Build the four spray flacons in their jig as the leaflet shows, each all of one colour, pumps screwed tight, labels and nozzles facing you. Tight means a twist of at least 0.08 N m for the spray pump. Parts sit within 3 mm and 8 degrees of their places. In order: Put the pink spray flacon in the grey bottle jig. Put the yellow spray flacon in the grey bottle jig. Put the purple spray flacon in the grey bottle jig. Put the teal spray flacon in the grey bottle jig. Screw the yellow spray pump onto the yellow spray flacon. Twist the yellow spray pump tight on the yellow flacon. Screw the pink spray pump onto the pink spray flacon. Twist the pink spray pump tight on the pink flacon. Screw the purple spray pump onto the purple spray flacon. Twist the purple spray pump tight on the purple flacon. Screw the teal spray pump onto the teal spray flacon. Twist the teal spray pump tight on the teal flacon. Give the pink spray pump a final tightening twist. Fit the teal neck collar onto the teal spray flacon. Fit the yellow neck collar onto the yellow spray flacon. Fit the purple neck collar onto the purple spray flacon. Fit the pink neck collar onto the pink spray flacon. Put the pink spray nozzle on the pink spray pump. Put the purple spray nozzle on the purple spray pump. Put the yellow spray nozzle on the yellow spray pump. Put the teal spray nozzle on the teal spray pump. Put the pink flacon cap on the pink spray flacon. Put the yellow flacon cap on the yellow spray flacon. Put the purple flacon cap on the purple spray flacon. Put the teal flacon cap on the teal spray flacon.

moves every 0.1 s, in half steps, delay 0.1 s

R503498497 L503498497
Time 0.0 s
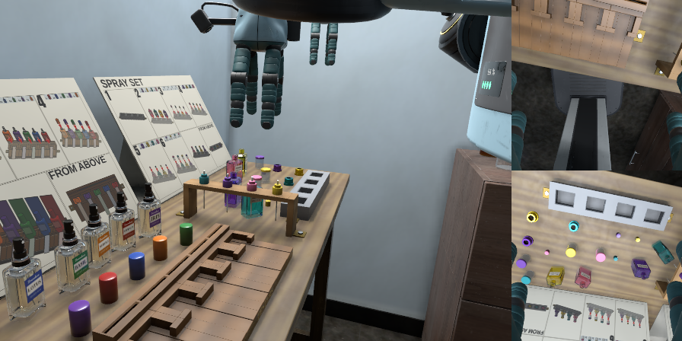C516 R538496475500600500487500401111t519434631i519566631m481566631r481434631e614448469 L502516381500600500513500599112t519566631i519434631m481434631r481566631e508482307

B500496500
B500486500
L501500501 B500473500
B500461501
R503504511 B500453501
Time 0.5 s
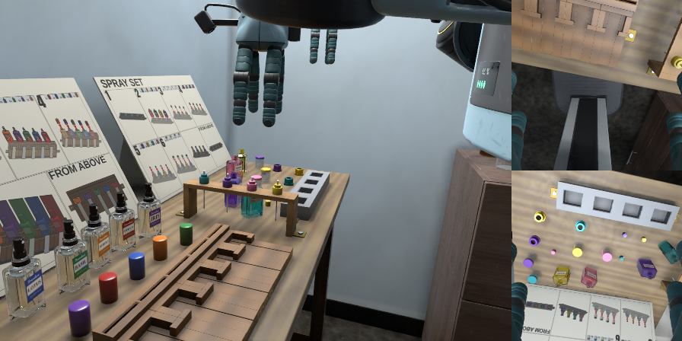C516 R539495481500600501487501401111t519434631i519566631m481566631r481434631e615448475 L503516387501600501513499599112t519566631i519434631m481434631r481566631e509482313

B500449501
B500449500
B500454500
B500462500
B500474501
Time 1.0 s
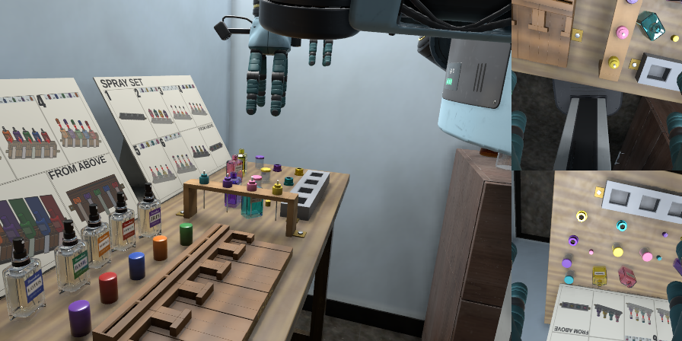C516 R542496509500600500487500401111t519434631i519566631m481566631r481434631e618448500 L507516414500600500513500599112t519566631i519434631m481434631r481566631e513482338

B500487500
hold
hold
hold
hold
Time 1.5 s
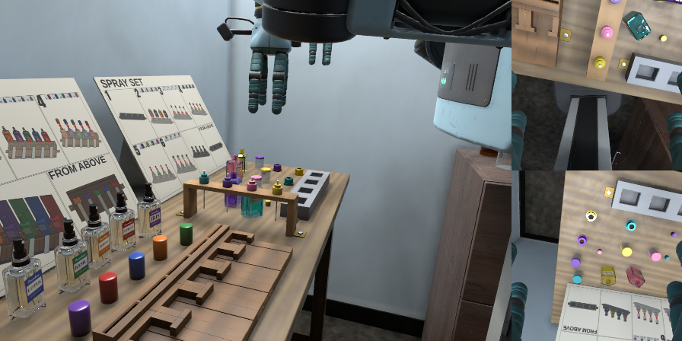C516 R543495512500600501487501401111t519434631i519566631m481566631r481434631e619448507 L507516418501600500513499599112t519566631i519434631m481434631r481566631e513482345

hold
hold
hold
hold
hold
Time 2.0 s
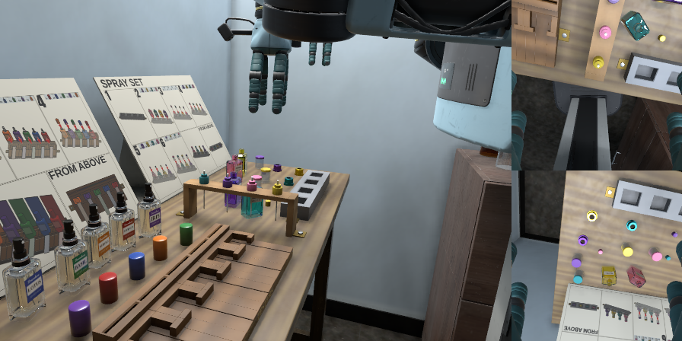C516 R543496513500600500487500401111t519434631i519566631m481566631r481434631e619448507 L507516419501600500513500599112t519566631i519434631m481434631r481566631e513482345

hold
hold
hold
hold
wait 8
R496506499500492500500t500503500i500497500m500497500r500503500 L494502483e499490486
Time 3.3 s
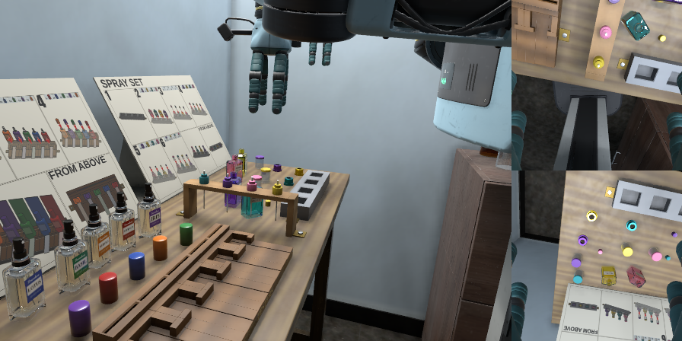C516 R543496513500600500487500401111t519434631i519566631m481566631r481434631e619448507 L507516419501600500513500599112t519566631i519434631m481434631r481566631e513482345

R487512499500482500500t500512500i500488500m500488500r500512500 L486506468e499482466
R477524498500470500500 L472510444e499472442
R467532497500460500500t500511500i500489500m500489500r500511500 L463512428
R462538497501454501500t500511499i500490499m500490499r500510499 L458514415
R460540499501452501500t500511500i500489500m500489500r500511500 L454516411
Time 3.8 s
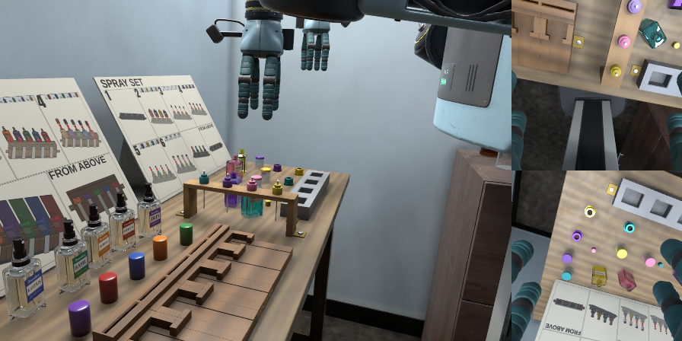C516 R538500513501600500505500400089t519448631i519553631m481553632r481447632e615450510 L502518410500600500513500599112t519566631i519434631m481434631r481566631e513479337

R460540499501450501500t500511500i500489500m500489500r500511500 L454514411
R462540500499450501500t500512500i500488500m500488500r500512500 L456514413
R462542500499450501500t500510500i500489500m500489500r500511500 L456514413
R460542499500452503500t500505500i500496500m500496500r500504500 L454514411
R460542499501452501500t500503500i500495500m500495500r500505500 L454514411
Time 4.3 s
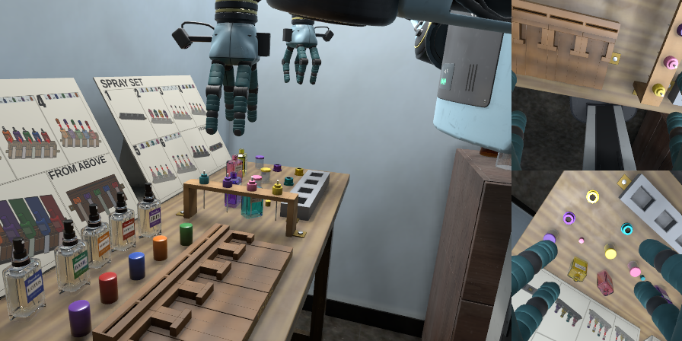C516 R530508514501600500539499408056t519465631i519537631m481537631r481463631e607456515 L492521392501600501513499599112t519566631i519434631m481434631r481566631e515481322

R459540497501452501500t500504499i500495499m500495499r500505499 L455514410
R460540499501450501500t500512498i500482497m500482497r500518497 L455514410e520502445
R460538502500450503500t500504499i500493499m500493499r500507499 L455516410
R463538501500450503500t500497501i500502501m500502501r500498501 L457516411
R463538501500450503500 L458516410
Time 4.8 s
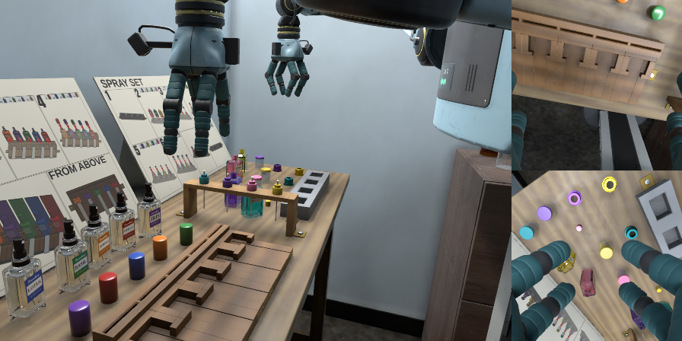C516 R521517514500600500569500427036t519473630i519526630m481526630r481474630e598460517 L482524375501600501513499599112t519566631i519434631m481434631r481566631e518483309

R463536501501450501500i500506501m500506501r500494501 L457516411
R462536500501450501500t500498500 L455518410
R462536500500450503500 L455518410
R460538499500450503500 L457518408
R460538499500452503500 L458516410
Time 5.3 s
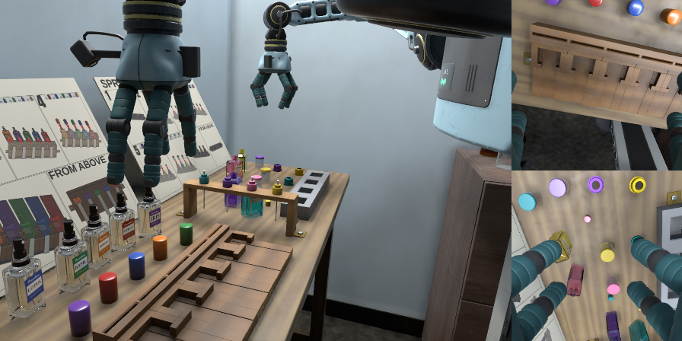C516 R513525515500600500590500456049t519467631i519533631m481533631r481467631e590459517 L472528356501600501513499599112t519566631i519434631m481434631r481566631e523485301

R460538499500452503500 L460516414
R466532499500458503500 L465514426
R473526500500466503500 L471512443
R484514499501480501500 L483506465
hold
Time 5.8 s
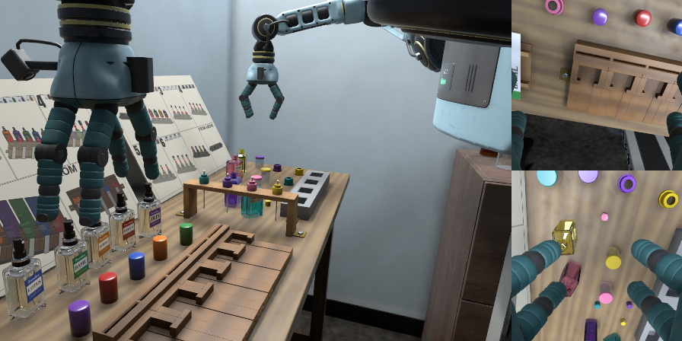C516 R506532515500600500599500485050t519467631i519533631m481533631r481467631e581459515 L464531341501600501513499599112t519566631i519434631m481434631r481566631e526486296

L500500494
R501498499
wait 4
R504496498 L504498498
hold
hold
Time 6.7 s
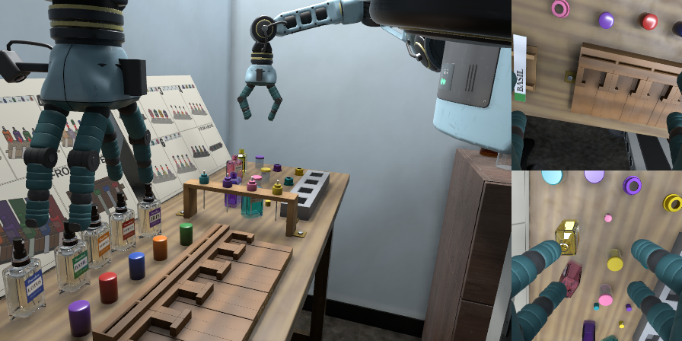C516 R505533515499600500599501487050t519467631i519533631m481533631r481467631e580459515 L464531340501600500513500599112t519566631i519434631m481434631r481566631e526486296

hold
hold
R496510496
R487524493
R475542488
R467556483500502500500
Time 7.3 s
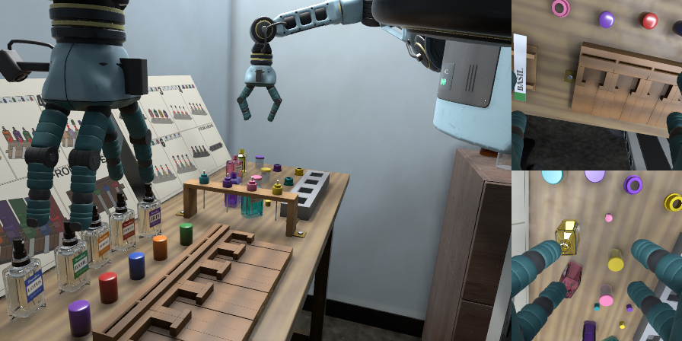C516 R504534515500600500599500487050t519467631i519533631m481533631r481467631e579459514 L464531340500600500513500599112t519566631i519434631m481434631r481566631e526486296

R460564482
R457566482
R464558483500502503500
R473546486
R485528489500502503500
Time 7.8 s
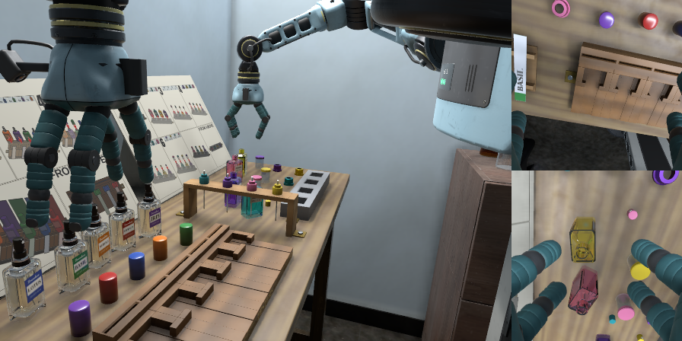C516 R496547512501600500599499486050t519467631i519533631m481533631r481467631e567462510 L464531340501600500513500599112t519566631i519434631m481434631r481566631e526486296

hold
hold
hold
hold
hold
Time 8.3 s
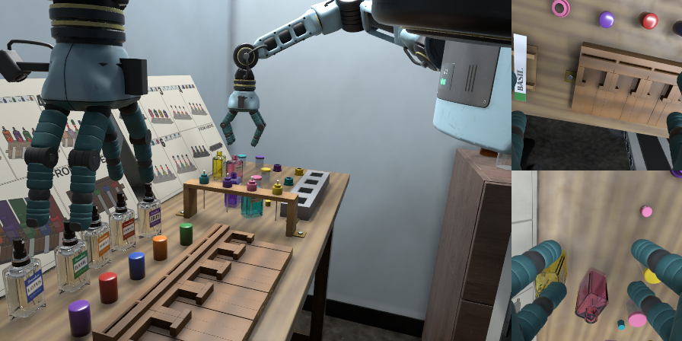C516 R494550511500600500599500485050t519467631i519533631m481533631r481467631e564463509 L464531340501600500513500599112t519566631i519434631m481434631r481566631e526486296

R500500492500506500500t500505500i500495500m500495500r500505500
R496502480500516500500
R493502463500526500500t500505500i500495500m500495500r500505500
R491504451500534500500t500503499i500495499m500495499r500505499
R489504444499540501500t500513497i500480495m500480495r500520495
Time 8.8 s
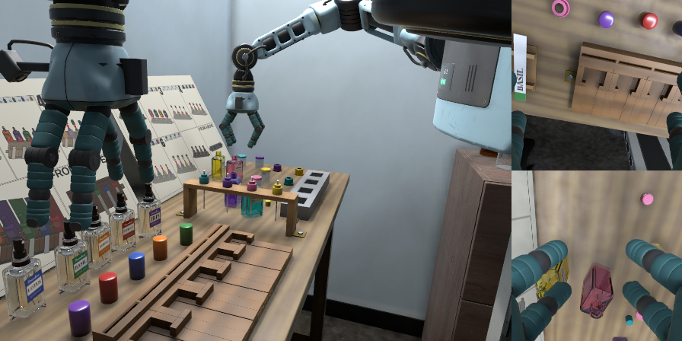C516 R493551507500600500597500476040t519472631i519528631m481528631r481472631e563462508 L464531340501600500513500599112t519566631i519434631m481434631r481566631e526486296

R489506444499544501500t500506499i500491498m500491498r500509498
R488506442499544501500t500499501i500503501m500503501r500497501
R489506444500542500500i500509502m500509502r500491502
R491506451500536500500
R494506462500528500500e480500484
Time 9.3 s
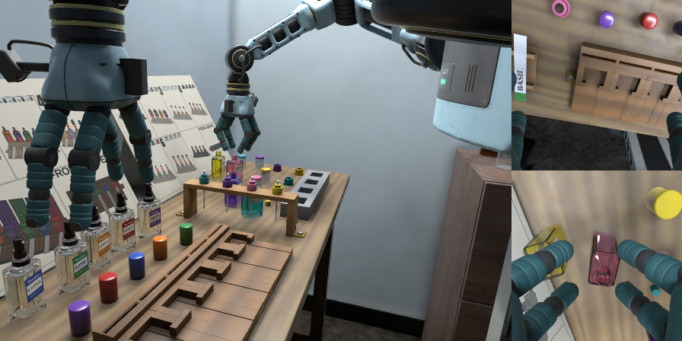C516 R490552496499600500585501448032t519475631i519524631m481524631r481476631e557460503 L464531340501600500513500599112t519566631i519434631m481434631r481566631e526486296

R498504476500518500500
hold
hold
R501498499
hold
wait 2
